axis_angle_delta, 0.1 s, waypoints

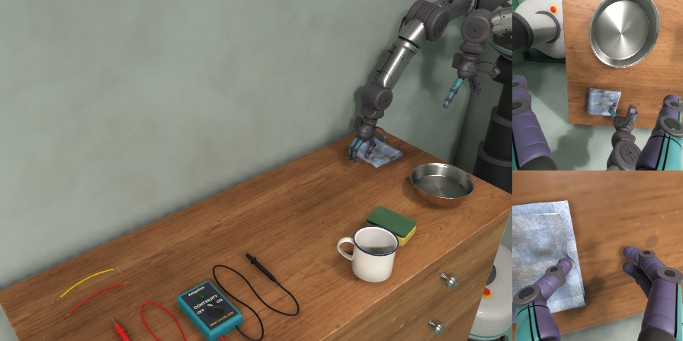R 437 -170 799, 18 -1 -98, 98 -4 18, 42, tips 0 -27 96, 8 26 97, -8 26 97. L 336 20 1011, 0 0 -100, 100 0 0, 83, tips 0 60 90, 8 -59 92, -8 -59 92. Camera 1398 606 1559, -51 -65 -56, -79 62 0

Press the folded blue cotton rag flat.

right position: 0.0 0.0 -0.1; rotation: 0.37 0.93 -0.02 0.7; gripper: 4.2; thumb: 0.0 0.0 0.0; index: 0.0 0.0 0.0; middle: 0.0 0.0 0.0
left position: 0.1 0.0 -0.1; rotation: -0.42 -0.91 -0.06 0.6; thumb: 0.0 1.3 -1.1; index: 0.0 -1.4 -1.1; middle: 0.0 -1.4 -1.2
